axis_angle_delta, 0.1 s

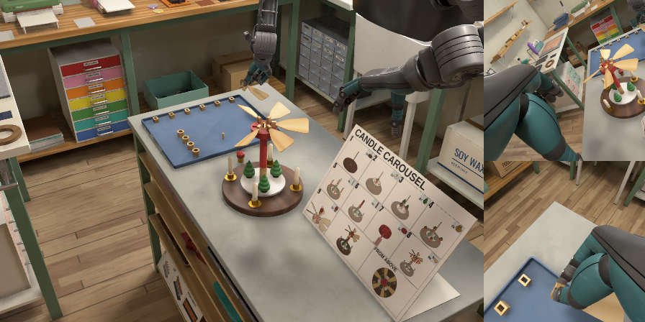R 210 -508 114, 49 -30 -82, -86 -31 -41, 0, tips 14 36 125, 16 54 126, 7 44 67, -10 41 59. L 400 344 460, 7 -16 -98, -40 90 -18, 96, tips 15 12 123, 21 -106 124, 4 -106 125, -13 -107 122. Base. Camera 1013 968 956, -38 -72 -58, -88 47 -1

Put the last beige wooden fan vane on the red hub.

right position: 2.8 5.4 2.6; rotation: 0.08 0.17 -0.98 18.3; thumb: 0.1 0.7 -0.2; index: 0.1 -0.8 -0.2; middle: 0.0 0.0 0.0
left position: 0.0 0.0 0.0
base: 0.0 0.0 0.0
